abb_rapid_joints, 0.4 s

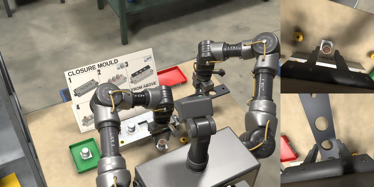R joints 121 40 -129 105 -68 19 -118, 518 -343 973, 0 0 -100, -100 4 0, 58. L joints 106 -13 -106 97 -68 14 18, 414 -78 922, 0 0 -100, 4 100 0, 46. Torso joints 703. Base. Camera -491 430 2299, 63 -29 -72, -44 -90 -3
T_ROB_R: MoveAbsJ [121.4,40.4,-128.7,104.8,-67.6,18.5,-117.8], vmax, fine, tool0;
T_ROB_R: g_MoveTo 57.7;
T_ROB_L: MoveAbsJ [106.4,-12.6,-106.4,96.8,-68.4,13.6,17.6], vmax, fine, tool0;
T_ROB_L: g_MoveTo 46.3;
Set_torso [703.2];
Set_base [0.0,0.0,0.0];

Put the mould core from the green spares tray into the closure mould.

T_ROB_R: MoveAbsJ [122.1,40.3,-128.5,105.0,-68.1,19.0,-117.6], vmax, fine, tool0;
T_ROB_R: g_MoveTo 47.7;
T_ROB_L: MoveAbsJ [111.2,-2.8,-105.6,104.0,-68.9,16.5,14.9], vmax, fine, tool0;
T_ROB_L: g_MoveTo 45.8;
Set_torso [701.6];
